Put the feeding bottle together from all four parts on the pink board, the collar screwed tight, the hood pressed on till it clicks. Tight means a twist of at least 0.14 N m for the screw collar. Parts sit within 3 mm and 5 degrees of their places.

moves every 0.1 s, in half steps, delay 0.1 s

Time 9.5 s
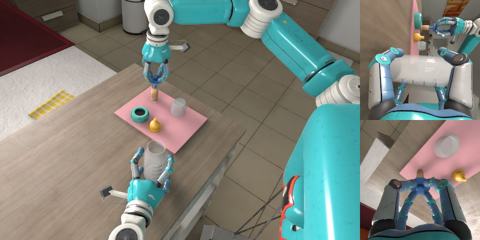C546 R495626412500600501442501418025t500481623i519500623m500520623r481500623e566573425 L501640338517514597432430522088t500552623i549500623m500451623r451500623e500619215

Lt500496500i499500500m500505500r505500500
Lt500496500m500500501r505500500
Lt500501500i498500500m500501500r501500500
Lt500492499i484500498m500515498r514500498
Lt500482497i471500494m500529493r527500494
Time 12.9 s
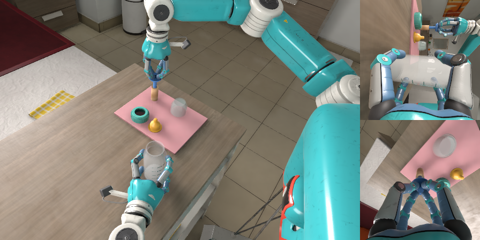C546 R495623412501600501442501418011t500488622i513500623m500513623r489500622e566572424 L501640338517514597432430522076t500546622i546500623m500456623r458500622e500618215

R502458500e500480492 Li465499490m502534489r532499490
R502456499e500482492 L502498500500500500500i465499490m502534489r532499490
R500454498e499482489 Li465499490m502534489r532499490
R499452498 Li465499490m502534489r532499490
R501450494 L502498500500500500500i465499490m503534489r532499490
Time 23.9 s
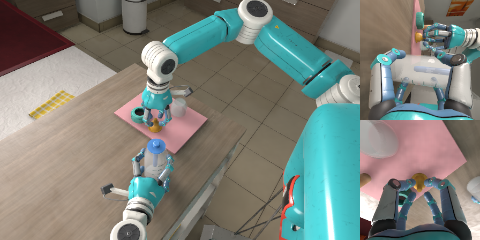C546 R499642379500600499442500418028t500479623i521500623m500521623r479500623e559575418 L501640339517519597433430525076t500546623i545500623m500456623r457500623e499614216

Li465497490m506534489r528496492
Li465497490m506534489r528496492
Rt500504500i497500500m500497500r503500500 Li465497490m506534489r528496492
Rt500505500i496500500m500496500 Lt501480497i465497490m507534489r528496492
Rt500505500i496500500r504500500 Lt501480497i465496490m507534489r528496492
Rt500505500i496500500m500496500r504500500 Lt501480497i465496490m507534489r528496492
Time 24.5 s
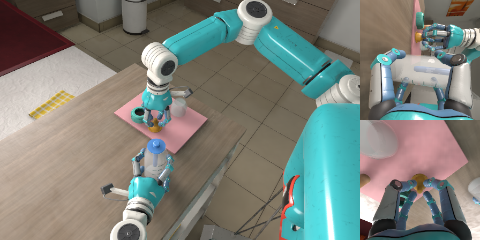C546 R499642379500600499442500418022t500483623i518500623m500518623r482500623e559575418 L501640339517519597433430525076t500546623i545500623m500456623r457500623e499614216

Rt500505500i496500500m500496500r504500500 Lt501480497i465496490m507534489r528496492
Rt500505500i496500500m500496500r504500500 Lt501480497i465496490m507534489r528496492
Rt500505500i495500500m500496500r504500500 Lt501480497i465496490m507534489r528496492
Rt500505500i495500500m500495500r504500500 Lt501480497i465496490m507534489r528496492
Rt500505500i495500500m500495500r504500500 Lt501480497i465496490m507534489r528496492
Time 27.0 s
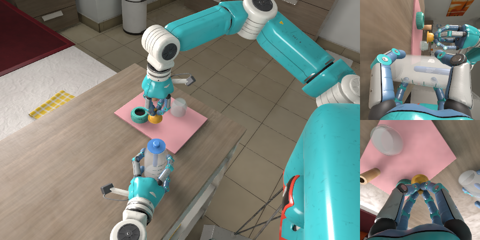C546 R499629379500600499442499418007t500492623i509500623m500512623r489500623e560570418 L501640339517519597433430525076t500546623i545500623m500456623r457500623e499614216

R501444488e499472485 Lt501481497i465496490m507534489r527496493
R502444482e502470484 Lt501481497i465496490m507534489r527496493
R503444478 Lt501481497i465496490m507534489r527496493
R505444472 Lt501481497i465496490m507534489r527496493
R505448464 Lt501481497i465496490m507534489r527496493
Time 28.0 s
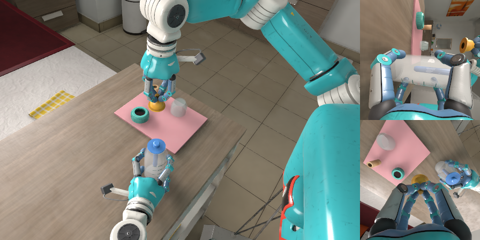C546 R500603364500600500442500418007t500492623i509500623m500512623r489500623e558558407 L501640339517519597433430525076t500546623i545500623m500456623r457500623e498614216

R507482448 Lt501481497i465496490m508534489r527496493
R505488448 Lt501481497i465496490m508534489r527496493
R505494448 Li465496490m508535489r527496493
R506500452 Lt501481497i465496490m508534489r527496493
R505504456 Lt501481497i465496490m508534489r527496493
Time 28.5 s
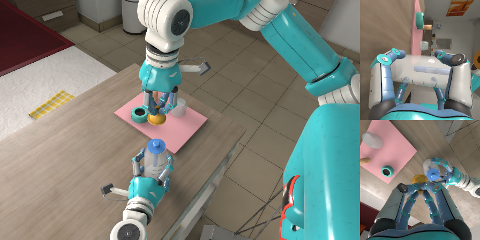C546 R501600349500600500442500418007t500492623i509500623m500512623r489500623e554555398 L501640339517519597433430525076t500546623i545500623m500456623r457500623e498614216

R503508464 Lt501481497i465496490m508534489r527496493
R503510470i488501493r512501493 Lt501481497i465496490m508534489r527496493
R503514480 Lt501481497i465496490m508534489r527495493
R503514488t500508495i488501493r512501493 Lt501481497i465496490m508534489r526495493
R501508496i488501493r512501493 Lt501481497i465496490m508534489r526495493
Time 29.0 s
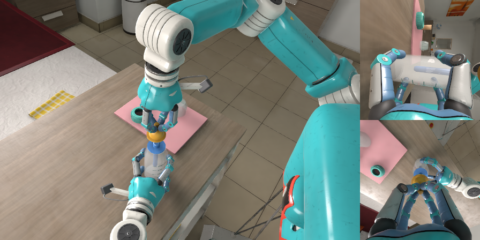C546 R501603340500600500442500418007t500492623i509500623m500512623r489500623e551556392 L501640339517519597433430525076t500546623i545500623m500456623r457500623e498614216

Ri488501493r512501493e502494499 Lt501481497i465496490m508534489r526495493
R502498499i488501493r512501493 Lt501481497i465496490m508534489r526495493
Ri488501493r512501493 Lt501481497i465496490m508534489r526495493
Ri488501493r512501493 Li465496490m508535489r526495493
R502500500t500508496i488501493r512501493 Lt501481497i465496490m508534489r526495493
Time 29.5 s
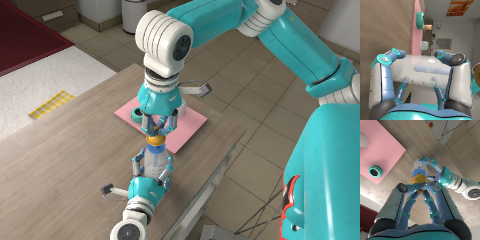C546 R501604339500600499442500418007t500492623i509500623m500512623r489500622e551555392 L501640339517519597433430525076t500546623i545500623m500456623r457500623e499614216

R503502503i488502493r512502493 Lt501481497i465496490m508534489r526495493
R505504503i488502493r512502493 Lt501481497i465496490m508534489r526495493
R504506501i488502493r512502493 Lt501481497i465496490m508534489r526495493
R502510500i488502493r512502493 Lt501481497i465495490m508534489r526495493
R502512500i488502493r512502493 Lt501481497i465495490m508534489r526495493
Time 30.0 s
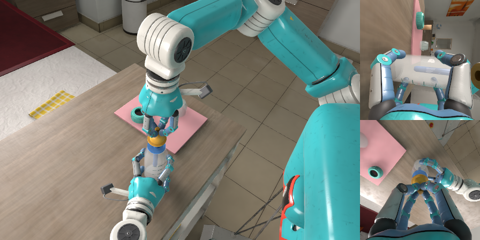C546 R502606340500600499442500418007t500492623i509500623m500512623r489500622e551556393 L501640339517519597433430525076t500546623i545500623m500456623r457500623e499614216

R502512500i488502493r512502493 Lt501481498i465495490m508534489r526495493
R502510500i488502493r512502493 Lt501481497i465495490m508534489r526495493
R502510500i488502493r512502493 Lt501481497i465495490m508534489r526495493
R502510499i488502493r512502493 Lt501481497i465495490m508534489r526495493
R502510499i488502493r512502493 Lt501481497i465495490m508534489r526495493
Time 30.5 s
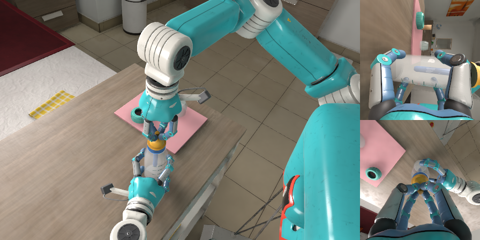C546 R502610340500600499442500418007t500492623i509500623m500512623r489500622e550558394 L501640339517519597433430525076t500546623i545500623m500456623r457500623e499614216

R502510500i488502493r512502493 Lt501481497i465495490m508534489r526495493
R502508500i488502493r512502493 Lt501481497i465495490m508534489r526495493
R500504500i488502493r512502493 Lt501481497i465495490m508534489r526495493
R500502500i488502493r512502493 Lt501481497i465495490m508534489r526495493
Ri488502493r512502493 Lt501481497i464495489m508534489r526495493
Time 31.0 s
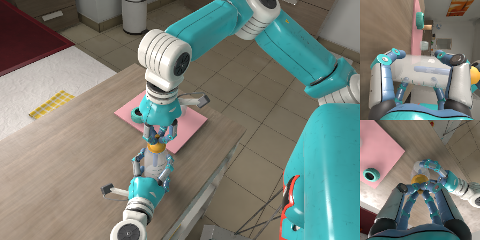C546 R502612340500600499442499418007t500492623i509500623m500512623r489500622e550559394 L501640339517519597433430525076t500546623i545500623m500456623r457500623e499614216

Ri488502493r512502493 Lt501481497i465495489m508534488r526495493
Ri488502493r512502493 Lt501481497i465495490m508534489r526495493
Rt500506497i491501495m500489494r509501495 Lt501481497i465495490m508534489r526495493
Rt500502499i497501498m500496498r503501498 Lt501481497i465495490m508534489r526495493
Rt500499500i501500500m500501500r499500500 Lt501481497i465495490m509534489r525495493
Rt500498500i502500500m500502500r498500500 Lt501481497i465495490m509534489r525495493
Rt500497500i503500500m500503500r497500500 Lt501481497i465495490m509534489r525495493
Rt500496500i504500500m500504500r496500500 Lt501481497i465495490m509534489r526495493
Rt500491500i508500500m500507500r493500500 Lt501481497i465495490m509534489r526495493
Ri506500500m500504500r496500500 Lt501481497i465495490m509534489r525495493
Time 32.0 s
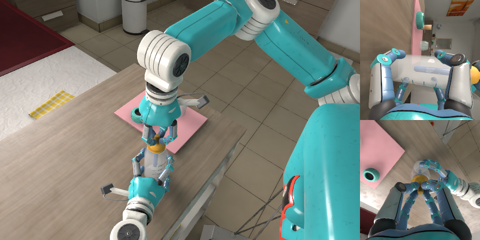C546 R502613340500600499442500418014t500488623i513500623m500515623r486500622e550559394 L501640339517519597433430525076t500546623i545500623m500456623r457500623e499614216

Rt500496500m500502500r497500501 Lt501482497i465495490m509534489r525495493
Rt500499500 Lt501482497i465495490m509534489r525495493
Lt501482497i465495490m509534489r525495493
Lt501482498i465495490m509534490r525495494
Lt501482498i465495490m509534490r525495494
Lt501482497i465495489m509534489r525495493
Lt501481497i465495489m509534489r525495493
R502496499t500498500i502500501m500502500r498500500 Lt501481497i465495490m509534489r525495494
R502486500500496500500 Lt501482497i465495490m509534489r525495494
R502476500500490500500t500496500i504500500m500504500r496500500 Lt501482497i465495490m509534489r525495494
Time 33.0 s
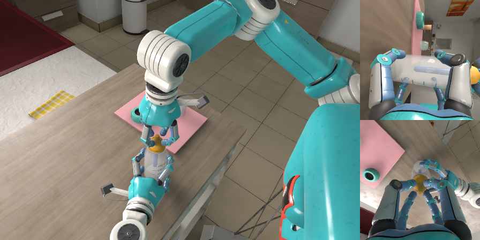C546 R502613340500600499442500418025t500481623i519500623m500519623r481500623e550559394 L501640339517519597433430525076t500546623i545500623m500456623r457500623e499614216

R501468502500486500500i503500500m500503500 Lt501482497i465495490m509534489r525495493
R499464506500484500500t500497500i504500500m500503500r497500500 Lt501482497i465495490m509534489r525495493
R496466517502482500500t500497500m500503500r497500500 Lt501482497i465495490m509534489r525495494
R493470529500478500500t500497500i504500500m500504500r496500500 Lt501482497i465495490m509534489r525495494
R488478538500476502500t500497500i504500500r496500500 Lt501482497i465495490m509534489r525495494
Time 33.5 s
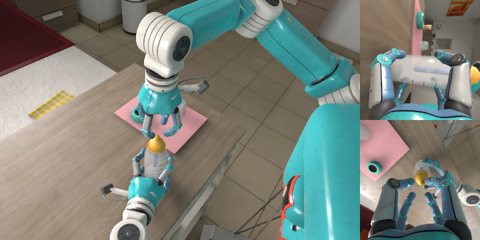C546 R501605342500600500454500411034t500476623i524500623m500524623r477500623e551557394 L501640339517519597433430525076t500546623i545500623m500456623r457500623e499614216

R484488548500476500500t500497500m500503500r496500500e509502521 Lt501482497i465495490m509534489r525495494
R483496551500474500500t500496500i504500500m500504500r496500500 Lt501482497i465495490m509534489r525495494
R480502555502472500500 Lt501482497i466495490m509534489r525495494
R482510555502472500500t500496500i504500500m500504500r496500500 Lt501482497i465495490m509534489r525495494
R482516557500470500500m500504500 Lt501482497i465495490m509534489r525495494
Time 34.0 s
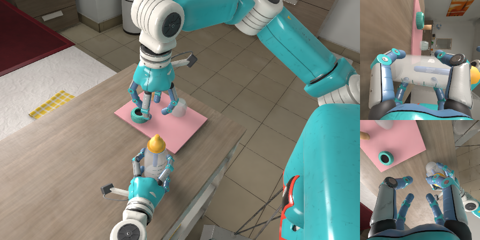C546 R497603355500600500477500403044t500471623i529500623m500529623r471500623e553559400 L501640339517519597433430525076t500546623i545500623m500456622r457500623e498614216

R481520559500470500500t500496500i504500500m500504500r496500500 Lt501482497i465495490m509534489r525495494
R482526557500470500500m500503500r497500500 Lt501482497i465495490m509534489r525494494
R482530555500468502500t500496500i504500500m500504500r496500500 Lt501482497i466495490m509534489r525494494
R483534553501468502500i504500500e505520522 Lt501482497i465495490m509534489r525494494
R486536550502468500500t500496500i504500500m500504500r496500500 Lt501482497i465495490m509534489r525494494
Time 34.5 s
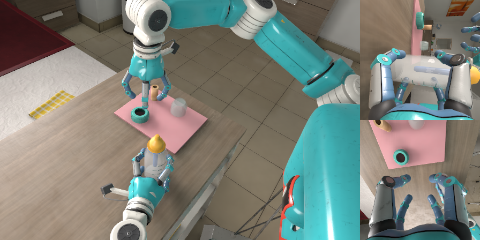C546 R491610371500600500506500400055t500466623i533500623m500534623r466500623e554566407 L501640339517519597433430525076t500546623i545500623m500456623r457500623e498614216

R486540546500468500500i504500500m500503500 Lt501482497i466495490m509534489r525494494
R486546542500470500500t500496500i504500500m500504500r496500500 Lt501482498i465495490m509534490r525494494
R489548536500470500500r496500500 Lt501482497i465495490m509534489r525494494
R490550531500470500500t500496500i504500500m500505500r495500500 Lt501482497i465495490m509534489r525494494
R491550527501472502500 Lt501482497i465495490m509534489r525494494
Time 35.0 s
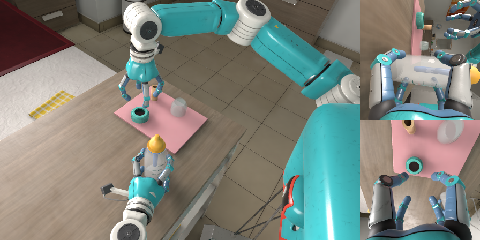C546 R488623384500600500536500407065t500461623i539500623m500539623r461500623e554573412 L501640339517519597433430525076t500546623i545500623m500456623r457500623e498614216

R496550517501474502500i503500500 Lt501482497i466495490m509534489r525494494
R497550514500474500500t500499500e499524506 Lt501482497i466495490m510534489r525494494
R498548510500476500500e499520504 Lt501482497i465495490m510534489r525494494
R497542503500480500500 Lt501482497i465495490m510534489r525494494
R500538502500482500500 Lt501482497i465495490m510534489r525494494
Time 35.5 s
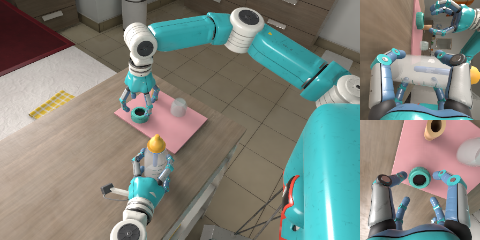C546 R486637389500600500558500419071t500458623i542500623m500542623r458500623e554581414 L501640339517519597433430525076t500546623i545500623m500456623r457500623e498614216

R500534502500482500500 Lt501482497i465495490m510534489r525494494
R500528500500484502500 Lt501482497i466494490m510534489r525494494
R502520499500488502500 Lt501482497i465494490m510534489r524494494
R502510499 Lt501482497i465494490m510534489r524494494
Lt501482497i465494490m510534489r524494494
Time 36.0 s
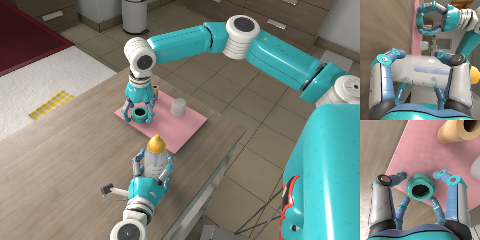C546 R485647389499600500570500429071t500458623i542500623m500542623r458500623e553586415 L501640339517519597433430525076t500546623i545500623m500456623r457500623e498614216

Lt501482497i465494490m510534489r524494494
Lt501482497i465494490m510534489r524494494
Rt500504500i496500500m500496500r504500500 Lt501482497i465494490m510534489r524494494
Rt500505500i495500500m500495500r505500500 Lt501482497i465494490m510534489r524494494
R502494499t500505500i495500500m500495500r505500500 Lt501482497i465494490m510534489r524494494
Rt500505500i495500500m500495500r505500500 Lt501482497i465494490m510534489r524494494
Rt500506500i495500500m500495500r506500500 Lt501482497i466494490m510534489r524494494
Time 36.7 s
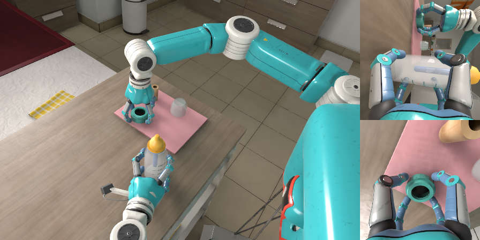C546 R485647389499600500570500429063t500462623i538500623m500538623r462500624e553586415 L501640339517519597433430525076t500546623i545500623m500456623r457500623e498614216

Rt500506500i495500500m500495500r506500500 Lt501482497i465494490m510534489r524494494
Rt500506500i494500500m500495500r506500500 Lt501482497i465494490m510534489r524494494
R502496500t500502499i498500499m500499499r502500499 Lt501482497i465494490m510534489r524494494
R502486500500496500500t500505498i493500498m500493498r507500498 Lt501482497i465494490m510534489r524494494
R502474500500490500500t500509497i488500496m500488496r512500496 Lt501482497i465494490m510534489r524494494
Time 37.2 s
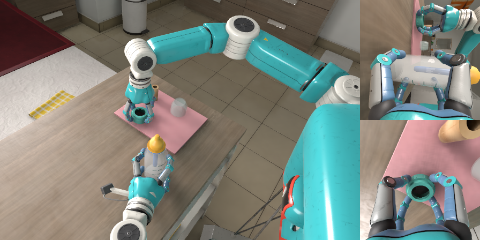C546 R485647389499600500570500429054t500467624i534500624m500535623r467500624e554586415 L501640339517519597433430525076t500546623i545500623m500456623r457500623e498614216

R502466499502486500500t500511497i485500496m500485496r515500496 Lt501482497i466494490m510534489r524494494
R502462499502486500500 Lt501482497i465494490m510534489r524494494
R503456497500484500500r514500496 Lt501482497i465494490m510534489r524494494
R503452497500480500500 Lt501482498i465494490m510534489r524494494
R503448497500478500500 Lt501482497i465494490m510534489r524494494
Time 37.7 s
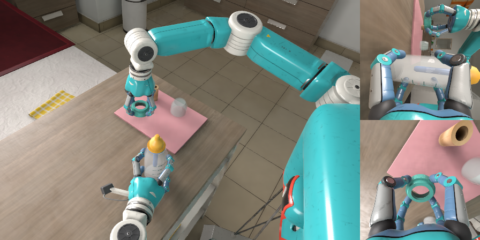C546 R486638389499600500579501438052t500468623i533500623m500534623r468500623e554582415 L501640339517519597433430525076t500546623i545500623m500456623r457500623e498614216

R503444495500478500500e500472492 Lt501482497i465494490m510534489r524494494
R504442491500476500500e500468490 Lt501482497i465494490m510534489r524494494
R506440485500474500500 Lt501483497i465494489m510534489r524494494
R507440481500474498500 Lt501483497i466494490m510534489r524494494
R508434477500474500500 Lt501483497i466494490m510534489r524494494
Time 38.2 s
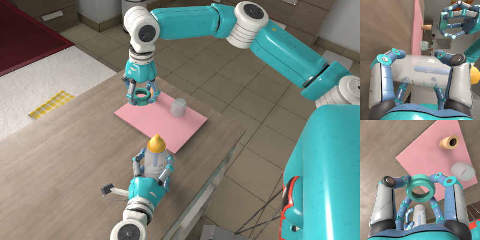C546 R487624387500600500591500458052t500468623i533500623m500534623r468500623e554575413 L501640339517519597433430525076t500546623i545500623m500456623r457500623e498614216

R512436470500472500500 Lt501483497i466494490m510534489r524494494
R513440466500472500500 Lt501483498i465494490m510534489r524494494
R514444458500472500500 Lt501483498i466494490m510534489r524494494
R518446453500470500500e497470479 Lt501483498i466494490m510534489r524494494
R519452447500470500500 Lt501483497i466494490m510534489r524494494
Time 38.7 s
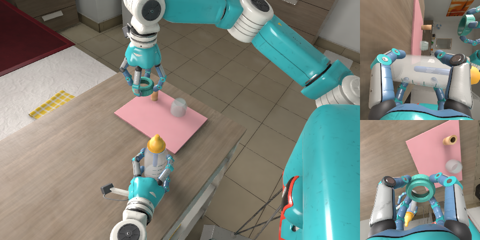C546 R489607378500600500599500483052t500468623i533500623m500534623r468500623e554568408 L501640339517519597433430525076t500546623i545500623m500456623r457500623e498614216

R520460445500470500500 Lt501483498i465494490m510534489r524494494
R521468441500470500500 Lt501483498i465494490m510534489r524494494
R523470440500472500500 Lt501483497i466494490m510534489r524494494
R524476438500472500500 Lt501483497i466494490m510534489r524494494
R521484441500472500500 Lt501483497i466494490m510534489r524494494
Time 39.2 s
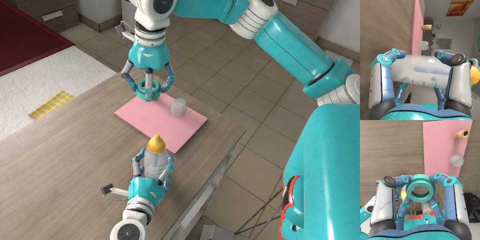C546 R494597362500600500599500512052t500468623i533500623m500534623r468500623e552562402 L501640339517519597433430525076t500546623i545500623m500456623r457500623e499614216

R521490441500474500500e494490476 Lt501483498i465494490m510534489r524493494
R521496441500474500500e496490476 Lt501483498i466494490m510534489r524493494
R520506443500476500500 Lt501483498i466494490m510534489r524493494
R518514451498478500500 Lt501483497i466494490m510534489r524493494
R514522460498478500500 Lt501483497i466494490m510534489r524493494
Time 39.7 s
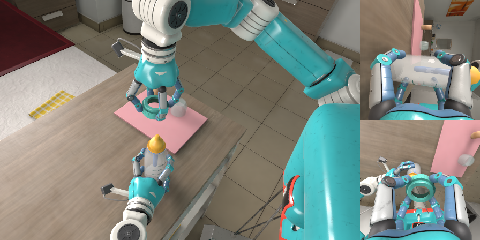C546 R499596346500600500593500536052t500468623i533500623m500534623r468500623e550560395 L501640339517519597433430525076t500546623i545500623m500456623r457500623e498614216

R511530472500480500500 Lt501483498i466494490m510534489r524493494
R506534483500482500500 Lt501483498i466494490m510534489r524493494
R504532493500484500500 Lt501483498i466494490m510534489r524493494
R503528497500488500500 Lt501483498i465494490m510534489r524493494
R500524498500490500500 Lt501483497i466494490m510534489r524493494
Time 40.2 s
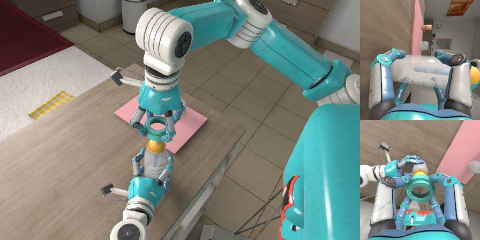C546 R501604339500600500585500553052t500468623i533500623m500534623r468500623e547565394 L501640339517519597433430525076t500546623i545500623m500456623r457500623e498614216

R500512500 Lt501483497i466494490m510534489r524493494
Lt501483498i466494490m510534489r524493494
Lt501483498i466494490m510534489r524493494
Lt501483498i465494490m510534489r524493494
Lt501483498i465494490m510534489r524493494
R502500499 Lt501483497i466494490m510534489r524493494
R502504500 Lt501483497i466494490m510534489r524493494
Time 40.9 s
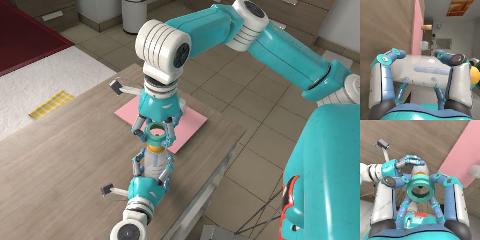C546 R501608339500600500582500557052t500468623i533500623m500534623r468500623e547567394 L501640339517519597433430525076t500546623i545500623m500456623r457500623e498614216

R502508500 Lt501483498i466494490m510534489r524493494
R502508500 Lt501483498i465494490m510534489r524493494
R502510499 Lt501483498i466494490m510534489r524493494
R502512499 Lt501483498i466493490m510534489r524493494
R500514500 Lt501483497i466493490m510534489r524493494
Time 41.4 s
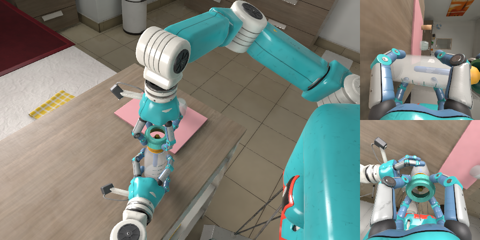C546 R501611339500600500582500557052t500468623i533500623m500534623r468500623e546569395 L501640339517519597433430525076t500546623i545500623m500456623r457500623e498614216

R500514500e501504504 Lt501483497i466493490m510534489r524493494
R502512499e503500505 Lt501483498i466493490m510534489r524493494
R502512499 Lt501483498i466493490m510534489r524493494
R502512499 Lt501483498i466493490m510534489r524493494
R502510500 Lt501483498i466493490m510534489r524493494
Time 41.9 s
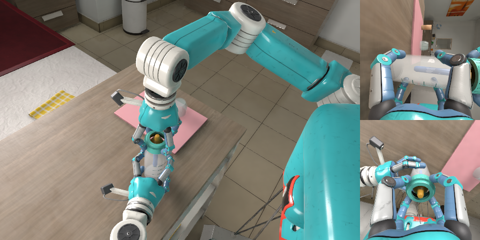C546 R501616339500600500582500557052t500468623i533500623m500534623r468500623e546570396 L501640339517519597433430525076t500546623i545500623m500456623r457500623e498614216

R502506500 Lt501483497i466493490m510534489r524493494
R500504500 Lt501483498i466493490m510534489r524493494
Lt501483498i466493490m510534489r524493494
Lt501483498i465493490m510534489r524493494
R502498499 Lt501483498i465493490m510534489r524493494
Lt501483497i466493490m510534489r524493494
Lt501483497i466493490m510534489r524493494
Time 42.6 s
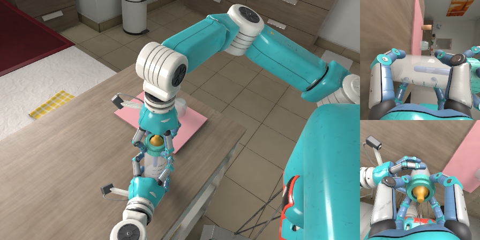C546 R501618339500600500582500557052t500468623i533500623m500534623r468500623e546571396 L501640339517519597433430525076t500546623i545500623m500456623r457500623e498614216

Lt501483498i466493490m510534489r524493494
R502498500 Lt501483498i466493490m510534489r524493494
R502500500 Lt501483498i466493490m510534489r524493494
R502502500 Lt501483498i466493490m510534489r524493494
R502504500 Lt501483498i466493490m510534489r524493494
R502504500 Lt501483497i466493490m510534489r524493494
R500504500 Lt501483497i466493490m510534489r524493494
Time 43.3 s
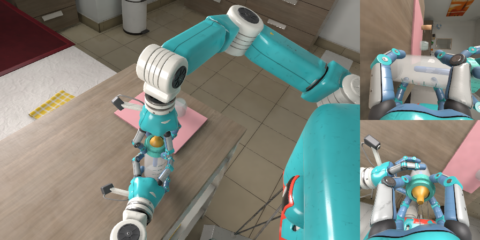C546 R501619339500600500582500557052t500468623i533500623m500534623r468500623e546572396 L501640339517519597433430525076t500546623i545500623m500456622r457500623e498614216

R500502500 Lt501483498i466493490m510534489r524493494
Lt501483498i466493490m510534489r524493494
Lt501483498i465493490m510534489r524493494
Lt501483497i466493490m510534489r524493494
Lt501483497i466493490m510534489r524493494
R502500500500508500500 Lt501483498i466493490m510534489r524493494
R502500500500522500500 Lt501483498i466493490m510534489r524493494
R500502500500540500500 Lt501483498i466493490m510534489r524493494
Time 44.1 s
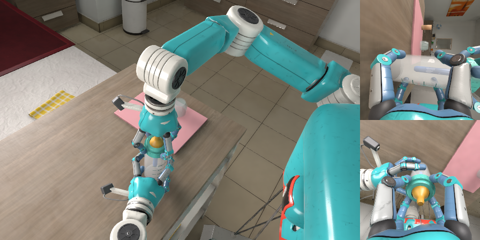C546 R501619339500600499585500553052t500468623i533500623m500534623r468500623e546572396 L501640339517519597433430526076t500546623i545500623m500456622r457500623e498614217

R500502500502552500500 Lt501483497i466493490m510534489r524493494
R502502500502562500500e502490499 Lt501483498i465493490m510534489r524493494
R502502500500572500500 Lt501483498i466493490m510534489r524493494
R500502502500580500500 Lt501483498i466493490m510534489r524493494
R500502500500586500500e504488499 Lt501483497i466493490m510534489r524493494
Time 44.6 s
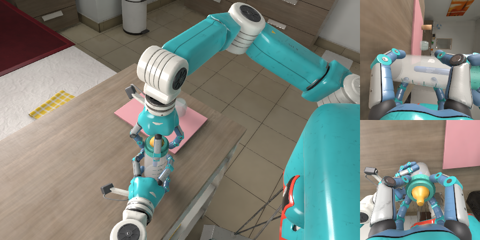C546 R501620339499600500600501499052t500468623i533500623m500534623r468500623e546571396 L501640339517519597433430526076t500546623i545500623m500456622r457500623e498614217

R500502500500590500500 Lt501483497i466493490m510534489r524493494
R501502502500590500500 Lt501483497i466493490m510534489r524493494
R501502502500590500500t500510497i486501496m501487497r514501496e503486497 Lt501483498i466493490m510534489r524492494
R502502500500588498500i486501496r514501496 Lt501483498i466493490m510534489r524492494
R502502500500586498500i486501496r514501496 Lt501483498i466493490m510534489r524492494
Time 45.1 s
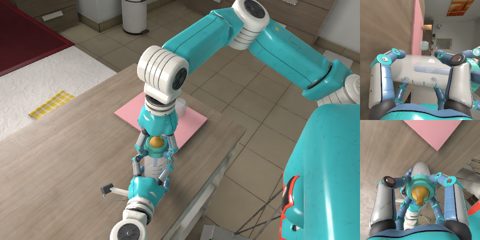C546 R501620340499600500566501425052t500468623i533500623m500534623r468500623e547567396 L501640339517519597433430526076t500546623i545500623m500456623r457500623e498614217

R502502500500582500500i486501496r514501496e505486497 Lt501483497i466493490m510534489r524492494
R502502500500576500500i486501496r514501496 Lt501483497i466493490m510534489r524492494
R502502500500570500500i486501496r514501496 Lt501483497i466493490m510534489r524492494
R502502500500558500500i486501496r514501496 Lt501484498i466493490m510534489r524492494
R502502500500546500500i486501496r514501496 Lt501484498i466493490m510534489r524492494
